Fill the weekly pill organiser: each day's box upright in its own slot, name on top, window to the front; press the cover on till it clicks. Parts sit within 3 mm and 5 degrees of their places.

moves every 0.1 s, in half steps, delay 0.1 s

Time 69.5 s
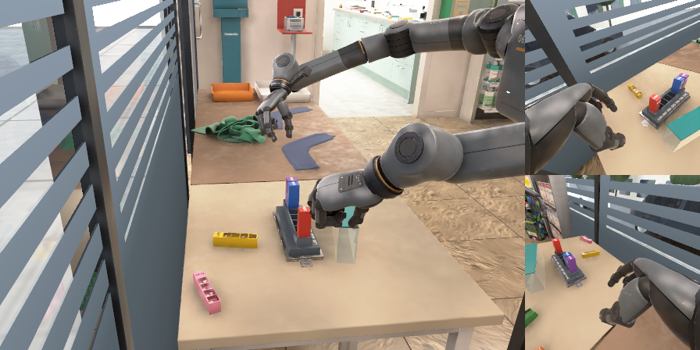C523 R515600548529585456420496440028t517516623i526576625m506544575r487540567e601537581 L534595416502591542599504486027t517484623i526423625m506456575r487460566e623520344

L501500494
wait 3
L500500500
hold
L500502500
hold
L500500500
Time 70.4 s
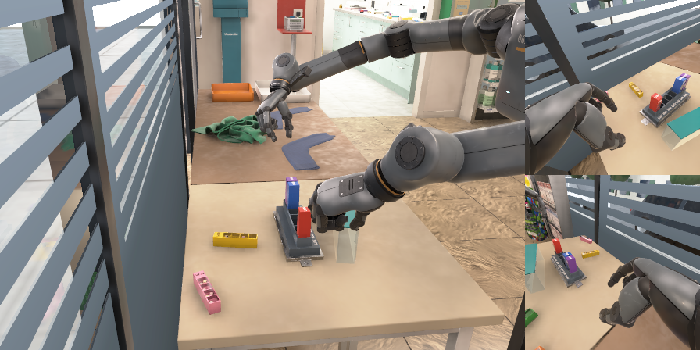C523 R515600548529585456420496440028t517516623i526576625m506544575r487540567e601537581 L534595415504590543599502487027t517484623i526423625m506456575r487460566e623519344

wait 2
L500500502
L499500504 B500500501
R499500496 B500500503
R497500495500498500500 L500500502 B501500505
R496500491 L500500502500502500500 B501500507
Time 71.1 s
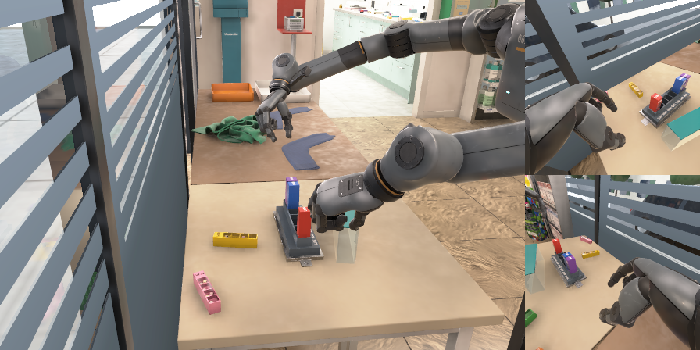C523 R514600547529585456420496440028t517516623i526576625m506544575r487540567e601537581 L534595415503590543599502487027t517484623i526423625m506456575r487460566e623519344

R496500491 L499500506 B501500508
R496500493500498500500 L498500509500502500500 B501500509
R497498495 L499500513500502500500 B501500509
L496500517500504500500 B501500511
R499500494 L496498517500504500500 B501500512
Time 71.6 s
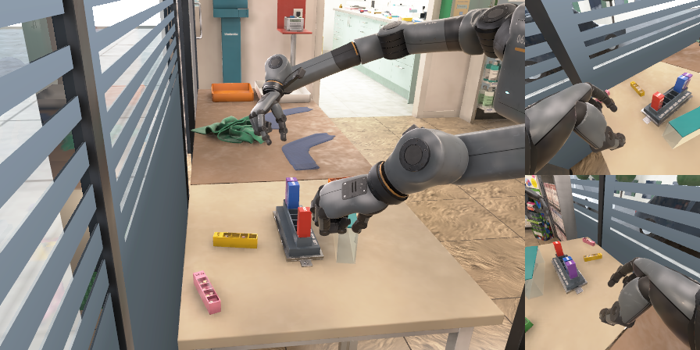C523 R510600541531585457423496436028t517516623i526576625m506544575r487540567e596537578 L535595414503590543599502488027t517484623i526423625m506456575r487460566e625520343

R498500492 L496498517500504500500e487498505 B501500513
R498500492500498500500 L495500522500504500500 B502500514
R499498496 L493500524500506500500 B502500515
R497500497 L492500527500506500500 B502500516
R499500494 L494500526500506500500 B502500517
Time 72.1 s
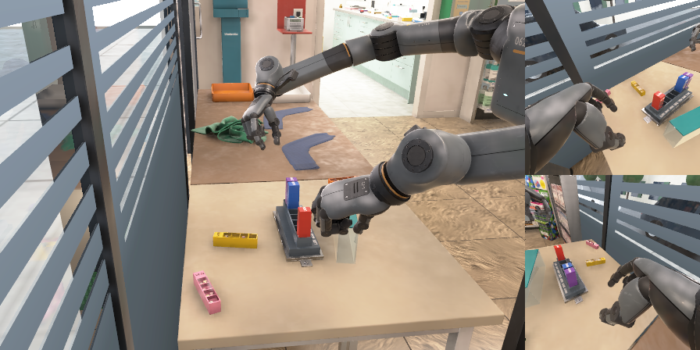C523 R506600531534585459427496432028t517516623i526576625m506544575r487540567e589538573 L535595412503590543599502489027t517484623i526423625m506456575r487460566e626521342

R499500494 L494498528500506500500 B502500517
R499500494500498500500 L493500530500506500500 B502500519
R499500494 L491500533500506500500 B502500520
R497500497 L490500535500508500500 B502500521
R497500497 L490500535500508500500 B502500521
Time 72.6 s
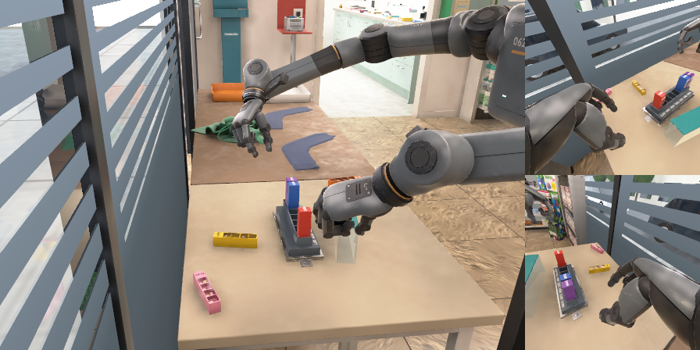C523 R500600517537585462433496426028t517516623i526576625m506544575r487540567e578538565 L536595411503590543599502490027t517484623i526423625m506456575r487460566e628524342

L490500537500508500500 B503500521
R502498498 L489498541500508500500 B503500522
R499500496500498500500 L489498540500508500500 B502500523
R499500496 L489500541500508500500e470502513 B502500523
R501498496 L489500541500508502500 B503500524
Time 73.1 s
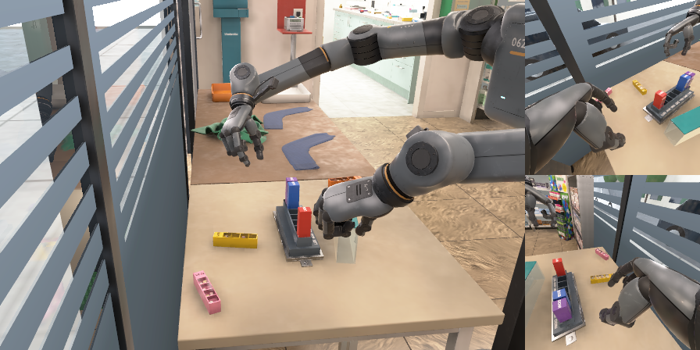C523 R495600503540585465440496420028t517516623i526576625m506544575r487540567e571538559 L536595411503590543600502490027t517484623i526423625m506456575r487460566e629526341

L489500541500510502500 B503500524
R499500496 L487500544500510500500 B503500525
R499500496 L487498544500510500500 B503500525
L488498546500508500500 B503500525
L488500546500510500500 B503500525
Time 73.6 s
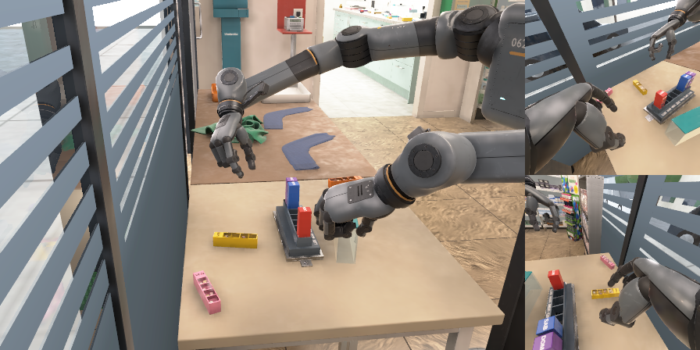C523 R491600486543585469447496415028t517516623i526576625m506544575r487540567e561538549 L536595410502590543600502490027t517484623i526423625m506456575r487460566e630528342

L486500546500510500500 B503500525
L486498548500510500500 B503500525
L486498548500510500500 B502500525
L488500546500510500500 B502500525
L488500546500510502500e467500518 B503500524
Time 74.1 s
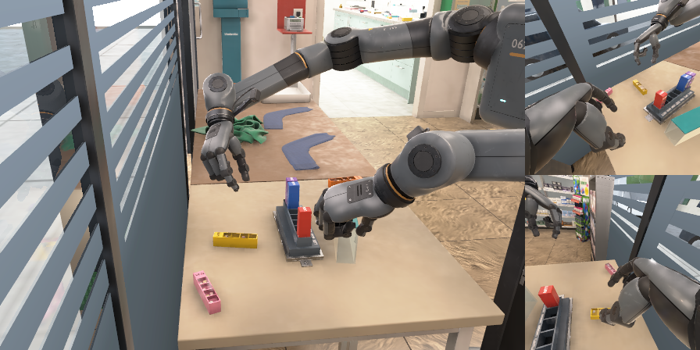C523 R489600468546585474456496410028t517516623i526576625m506544575r487540567e551538536 L536595411503590543600501490027t517484623i526423625m506456575r487460566e632530343

L486498546500510502500 B503500524
L486500544500510500500 B503500524
L487500544500508500500 B503500524
R500500502 L487498544500508500500 B503500523
L490500545500510500500 B502500523
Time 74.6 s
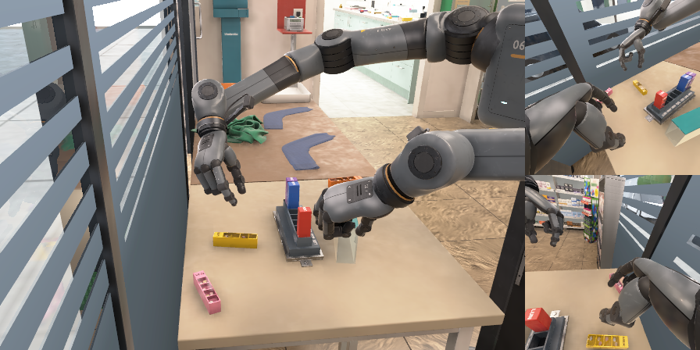C523 R488600452549585478465496407028t517516623i526576625m506544575r487540567e544538525 L536595411503590543600502490027t517484623i526423625m506456575r487460566e633531345

R501500504 L489500543500510500500 B502500522
L487498542500508500500 B503500522
R499498504 L487498540500508502500 B503500521
R498500502 L489500540500508500500 B502500520
R499500504500502500500 L489500540500508500500 B502500519
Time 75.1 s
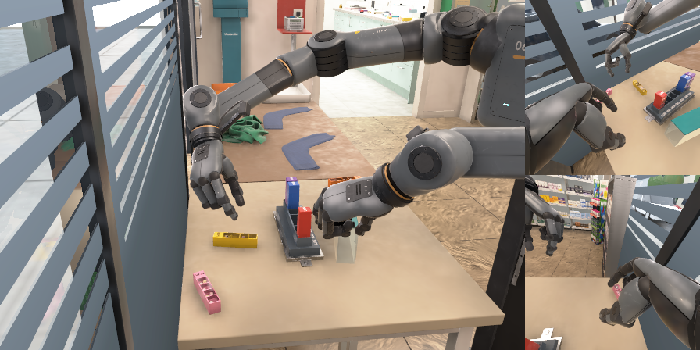C523 R488600439550585482472496404028t517516623i526576625m506544575r487540567e539538517 L536595411503590543599502490027t517484623i526423625m506456575r487460566e634532346

R501500506 L489498540500508500500e473496518 B502500518
R499498506 L490500537500508500500 B502500517
R499500504 L491500533500508500500 B502500516
R499502504 L491500533500506500500 B502500516
R501500504 L490498529500506502500 B502500515
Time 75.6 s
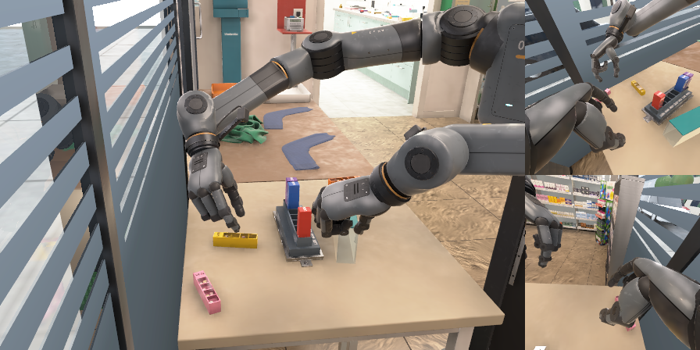C523 R489600428551585485478496403028t517516623i526576625m506544575r487540567e535538508 L535595412503590543599502489027t517484623i526423625m506456575r487460566e634533349

R501498504500502500500 L492500528500506502500 B501500514
R499498506 L494500528500506500500 B501500512
R498500509 L494500526500506500500 B501500511
R498500509 L493500524500506500500 B501500510
R499500506500502500500 L492500520 B501500509
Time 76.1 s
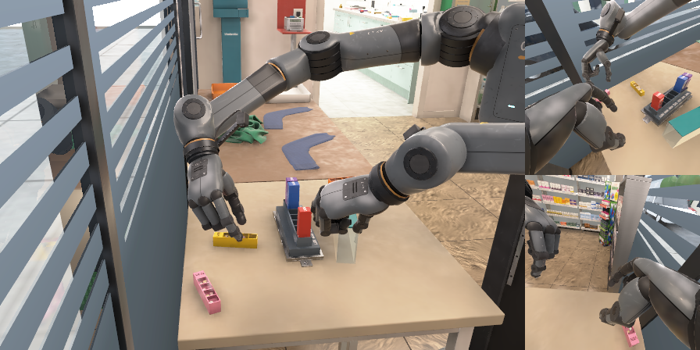C523 R490600422552585487481496402028t517516623i526576625m506544575r487540567e533538504 L535595413503590544599502488027t517484623i526423625m506456575r487460566e634534351

R499500504 L494498518500504500500 B501500508
R499500506 L495498515 B501500507
R499498506 L495498515500502500500 B501500506
R499498506 L497500513500502500500 B501500504
R500500508500502500500 L496500511500502500500
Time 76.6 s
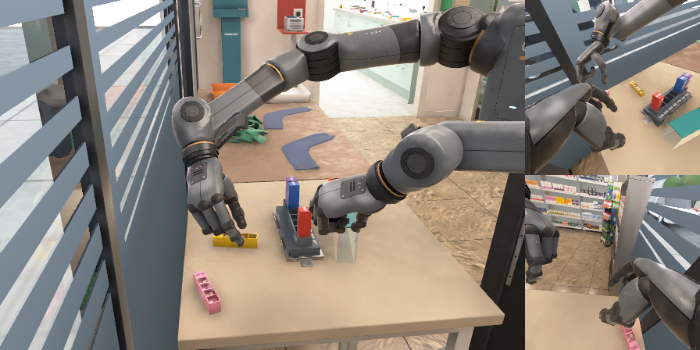C523 R491600418552585488483496402028t517516623i526576625m506544575r487540567e531537501 L534595414504590543599502488027t517484623i526423625m506456575r487460566e634534352

R498500509 L498500509500502500500 B500500501
R498500509 L500498508
L499498504
R499500504 L498500502500502500500
hold
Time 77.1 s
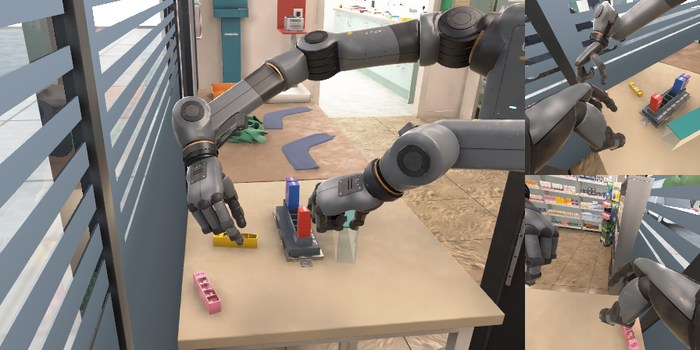C523 R490600419552585487482496402028t517516623i526576625m506544575r487540567e531537502 L534595416504590543599502487027t517484623i526423625m506456575r487460566e633534353

R500498500
hold
hold
hold
R498502500500502500500
R497504503500506500500
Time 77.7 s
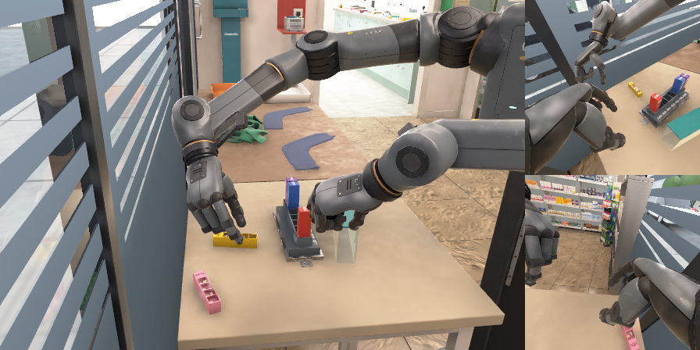C523 R490600420552585487482496402028t517516623i526576625m506544575r487540567e531537502 L534595416505590543599502486027t517484623i526423625m506456575r487460566e633534353

R495508505500512498500
R491510506500516498500
R488514509502522498500
R484518512502528498500
R482520512502532498500
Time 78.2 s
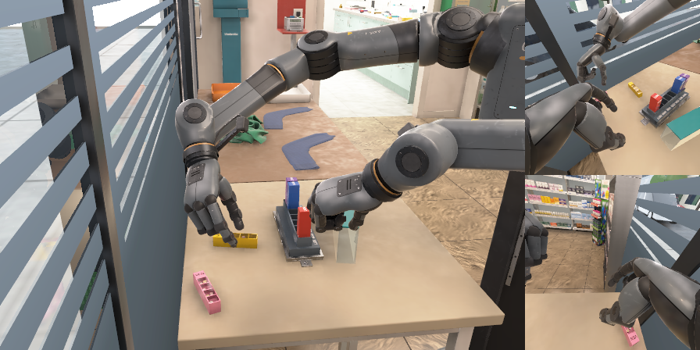C523 R488602421551584481470497405028t517516623i526576625m506544575r487540567e532537505 L534595416505590543599502486027t517484623i526423625m506456575r487460566e633534353

R481522515502534498500
R481520515501534496500
R481522515501534496500
R481522515502534498500
R482524512502534498500
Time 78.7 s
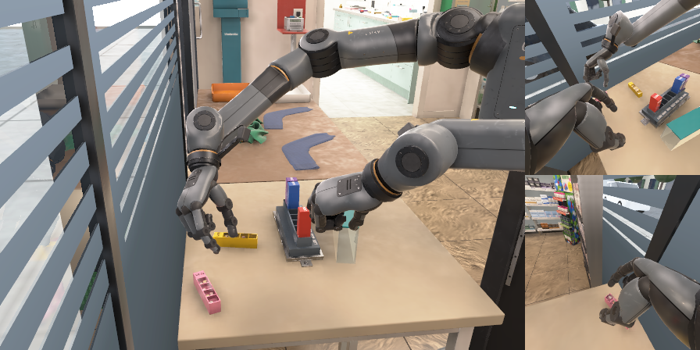C523 R482608424545583466439500420028t517516623i526576625m506544575r487540567e534537513 L534595416505590543599502486027t517484623i526423625m506456575r487460566e633534353

R482524512502534498500
R483524514502534498500
R482522512500534498500
R480522513500534498500
R483522514501534496500
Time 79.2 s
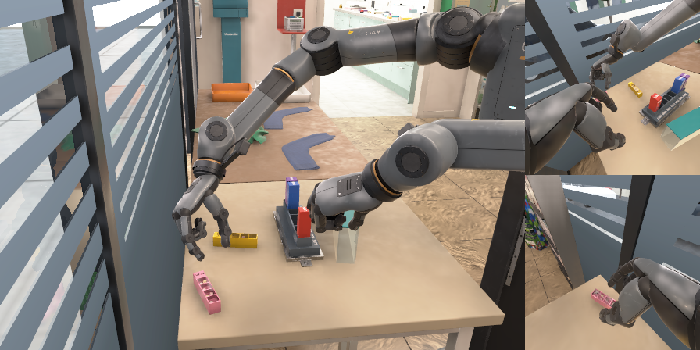C523 R478614426535582455419502441028t517516623i526576625m506544575r487540567e535536516 L534595416505590543599502486027t517484623i526423625m506456575r487460566e633534353

R482522512501534496500
R484522510502532498500
R484520510502530498500e493478489
R488516509502526498500
R489512507502520500500
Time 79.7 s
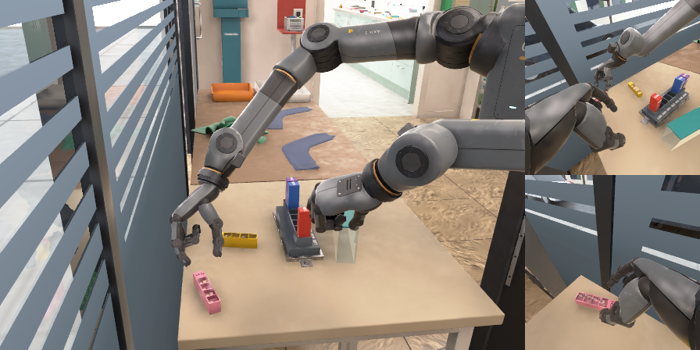C523 R472620428522581446405506470028t517516623i526576625m506544575r487540567e534533514 L534595416505590543599502486027t517484623i526423625m506456575r487460566e633534353

R493508506502512500500
R497504503500508500500
R498502502500504500500
hold
hold
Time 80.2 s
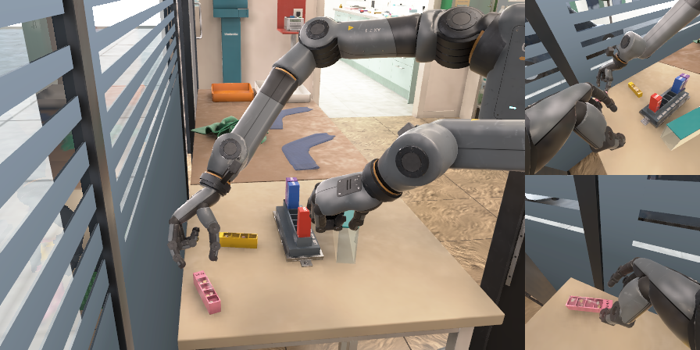C523 R470622429518581445402507479028t517516623i526576625m506544575r487540567e534531513 L534595416505590543599502486027t517484623i526423625m506456575r487460566e633534353

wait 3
R502504500
R502508500
R502510498
R500510498
R500512500
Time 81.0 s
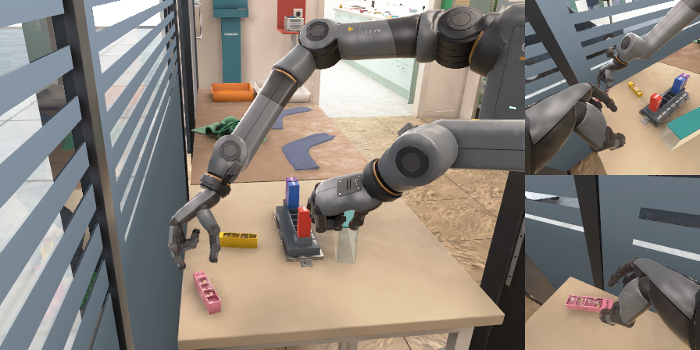C523 R471623429518581445402507479028t517516623i526576625m506544575r487540567e534532513 L534595416505590543599502486027t517484623i526423625m506456575r487460566e633534353

R502512500
R502510500
R500510500
R500512502
R500512500e499504496
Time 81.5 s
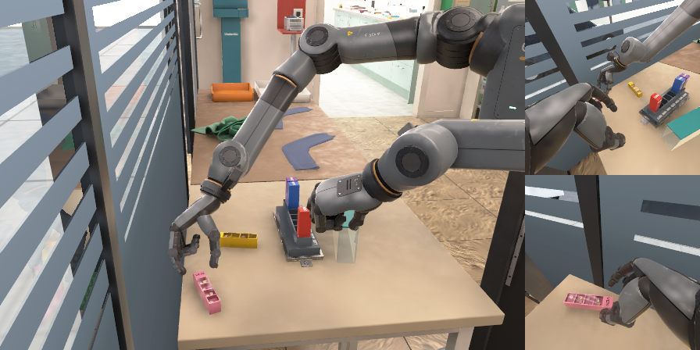C523 R471626429518581445402507479028t517516623i526576625m506544575r487540567e534535513 L534595416505590543599502486027t517484623i526423625m506456575r487460566e633534353

R500510500
R502512500
R500512500
R500510500
R502512502
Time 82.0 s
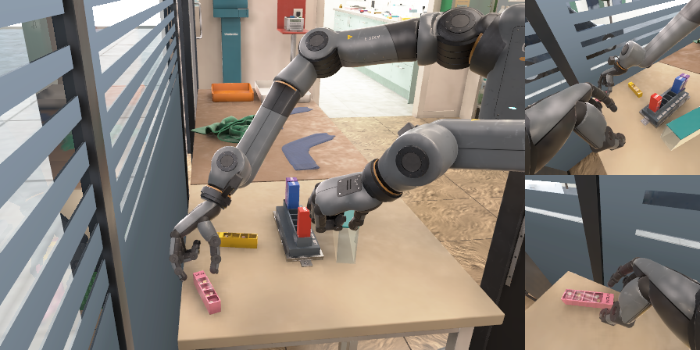C523 R471630429518581445402507479028t517516623i526576625m506544575r487540567e534537512 L534595416505590543599502486027t517484623i526423625m506456575r487460566e633534353

R502512500
R500510500
R500508500
R500508500
hold
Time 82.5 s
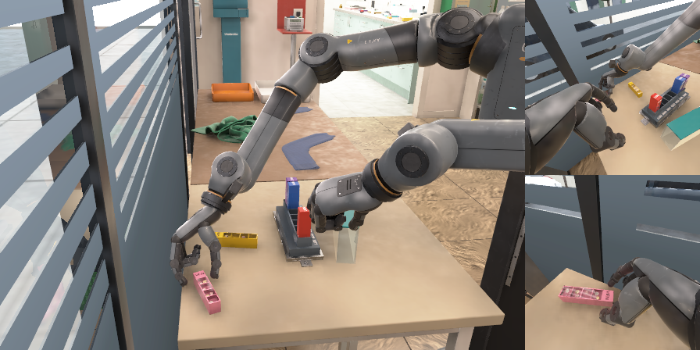C523 R471633429518581445402507479028t517516623i526576625m506544575r487540567e535541511 L534595416505590543599502486027t517484623i526423625m506456575r487460566e633534353

hold
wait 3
Rt500505500i500495500
hold
Rt500505500i500495500
Rt500504500i500495500
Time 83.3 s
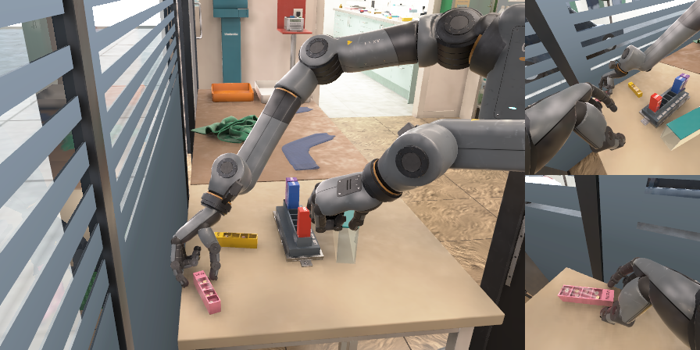C523 R471633429518581445402507479023t517519623i526573625m506544575r487540567e535541511 L534595416505590543599502486027t517484623i526423625m506456575r487460566e633534353

Rt500504500i500495500
Ri500495500
Rt500504500i500495500
Rt500504500i500495500
Rt500504500i500495500
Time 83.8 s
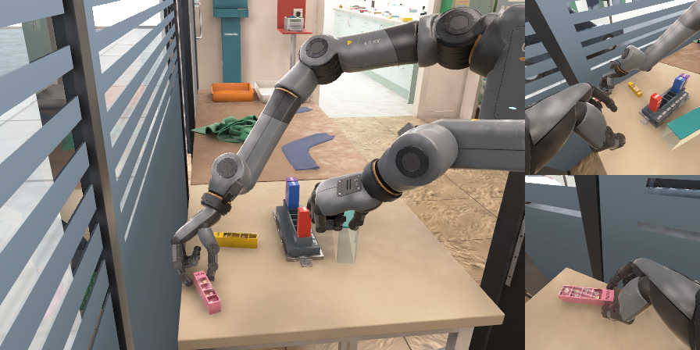C523 R471633429518581445402507479014t517524624i525566625m506544575r487540567e535541511 L534595416505590543599502486027t517484623i526423625m506456575r487460566e633534353

Rt500504500i500495500
Rt500504500i500495500
Rt500504499i499495498
Rt501510497i499490496m500500497r500500497
Rt502516495i499485493
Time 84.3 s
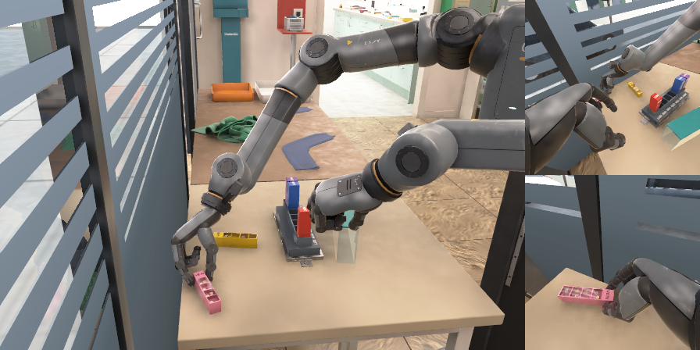C523 R471633429518581445402507479009t517527624i525561625m506544575r487540567e535541511 L534595416505590543599502486027t517484623i526423625m506456575r487460566e633534353

Ri499486495m500500497r500500497
Ri499486495m500500497r500500497
Rt503515496m500500497r500500497
Ri499485494m500500497r500500497
hold
